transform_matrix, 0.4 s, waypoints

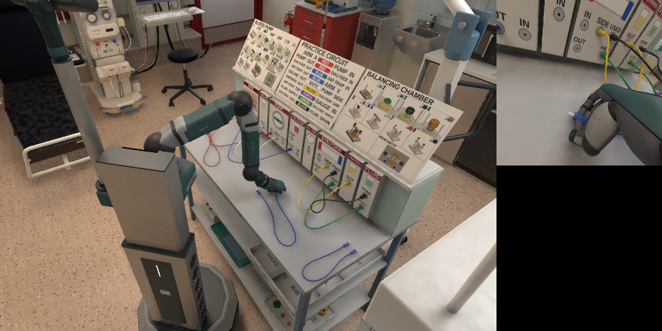R 336 -417 845, 35 3 -94, 9 -100 1, 1, tips 17 35 105, 19 57 107, 6 45 63. Base. Camera -825 -526 1978, 75 16 -64, 21 -98 0
matrix: 0.932 0.090 0.351 0.336 0.087 -0.996 0.027 -0.417 0.352 0.005 -0.936 0.845; gripper: 0.001; thumb: 0.017 0.035 0.105; index: 0.019 0.057 0.107; middle: 0.006 0.045 0.063
base: 0.000 0.000 0.000

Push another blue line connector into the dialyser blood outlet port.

matrix: 0.847 -0.093 0.523 0.339 -0.079 -0.996 -0.049 -0.417 0.525 0.000 -0.851 0.841; gripper: 0.000; thumb: 0.018 0.040 0.102; index: 0.020 0.050 0.104
